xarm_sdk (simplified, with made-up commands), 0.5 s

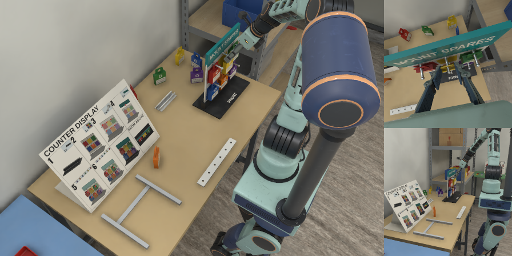R 403 -364 1073, 49 -1 -87, -2 -100 0, 39. Base. Camera -75 672 2018, 34 -52 -79, -84 -55 0
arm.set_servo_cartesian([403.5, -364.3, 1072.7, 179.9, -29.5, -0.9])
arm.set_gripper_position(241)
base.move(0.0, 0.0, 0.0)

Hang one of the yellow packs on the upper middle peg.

arm.set_servo_cartesian([418.9, -365.2, 1070.9, 179.7, -29.6, -0.8])
arm.set_gripper_position(194)
base.move(0.0, 0.1, 0.0)
